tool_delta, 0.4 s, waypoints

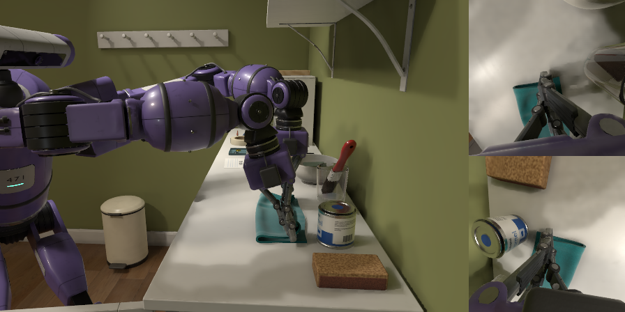R 109 320 650, 31 95 -3, -95 31 8, 0. L 132 317 846, 0 100 0, 100 0 -8, 0. Camera 348, 0 25 97, 100 1 0

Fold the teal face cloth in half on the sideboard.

R501503500500500500501 L499497501500500500500
